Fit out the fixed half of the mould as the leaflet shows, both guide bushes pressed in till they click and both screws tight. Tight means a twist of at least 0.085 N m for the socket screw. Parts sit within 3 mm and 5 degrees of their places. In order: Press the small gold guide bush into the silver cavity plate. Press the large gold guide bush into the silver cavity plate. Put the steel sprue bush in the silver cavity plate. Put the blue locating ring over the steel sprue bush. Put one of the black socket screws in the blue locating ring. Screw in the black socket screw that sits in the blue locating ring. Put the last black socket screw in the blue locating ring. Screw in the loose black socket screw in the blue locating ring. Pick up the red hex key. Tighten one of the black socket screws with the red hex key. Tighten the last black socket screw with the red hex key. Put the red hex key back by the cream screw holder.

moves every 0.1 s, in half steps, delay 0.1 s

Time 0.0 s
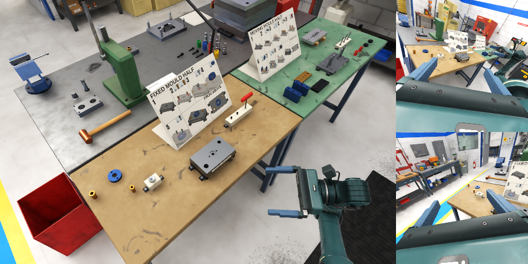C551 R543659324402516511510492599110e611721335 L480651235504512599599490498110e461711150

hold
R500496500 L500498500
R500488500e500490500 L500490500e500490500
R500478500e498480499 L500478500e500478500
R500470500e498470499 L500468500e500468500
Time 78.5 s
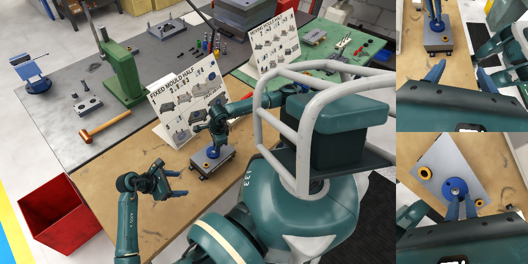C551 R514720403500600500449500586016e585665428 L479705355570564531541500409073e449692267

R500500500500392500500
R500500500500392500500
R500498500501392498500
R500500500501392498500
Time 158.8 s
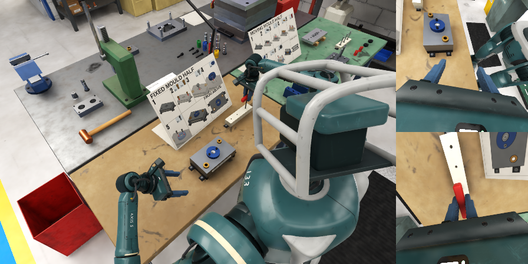C551 R555715475499600500431500573015e613652427 L479705355570564531541500409073e449692267

hold
hold
R498500499500500500523
hold
hold
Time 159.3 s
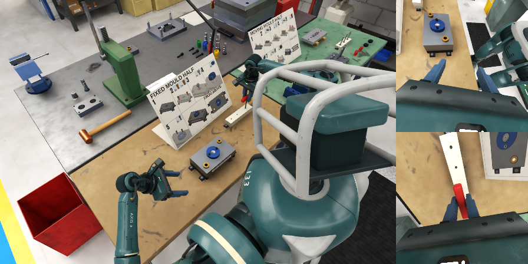C551 R554715475500600500431500573025e613652427 L479705355570564531541500409073e449692267

hold
hold
hold
R502488501
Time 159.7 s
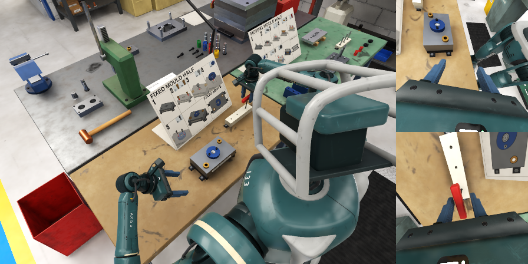C551 R554715475499600500431500573038e613652427 L479705355570564531541500409073e449692267

R503468499
R504452495501500503500
R507452490503500503500
R516456482510500509500
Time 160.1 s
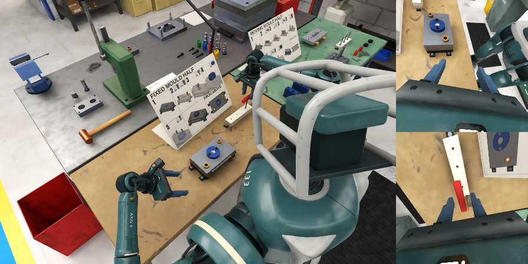C551 R555707474498600501431498573038e616650427 L479705355570564531541500409073e449692267

R529464469520500517500
R540472458524500522500
R545472451526500525500
R543474451526500525500
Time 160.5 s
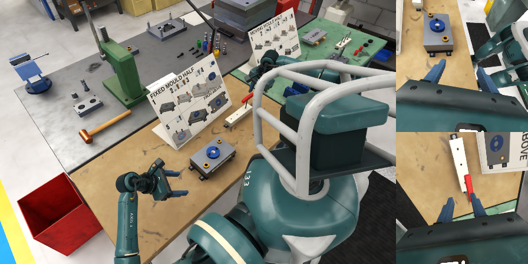C551 R563700466483597517433476571038e637644416 L479705355570564531541500409073e449692267

R540474452526498523500
R534476458521498519500
R527482469514500515500
R516490482509500511500
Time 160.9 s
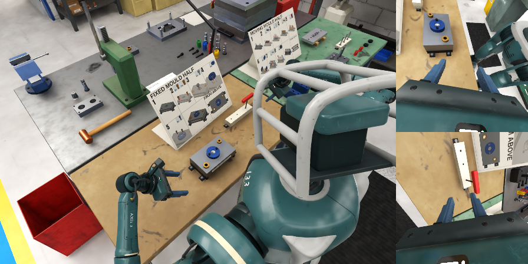C551 R571695457469590532438455565038e652636401 L479705355570564531541500409073e449692267

hold
R501500498
hold
hold
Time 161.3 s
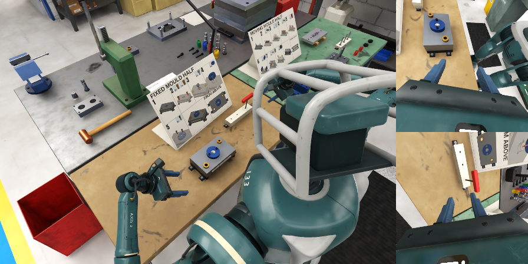C551 R572695456467588534439453564038e654635399 L479705355570564531541500409073e449692267

hold
hold
hold
hold
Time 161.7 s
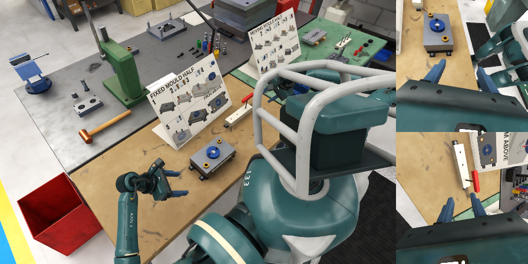C551 R572694456467588534439453564038e654635399 L479705355570564531541500409073e449692267

hold
hold
hold
hold
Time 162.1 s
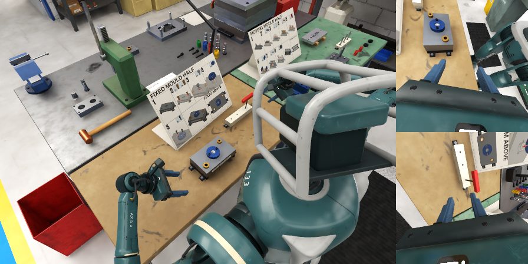C551 R572694456467588534439453564038e654635399 L479705355570564531541500409073e449692267

done
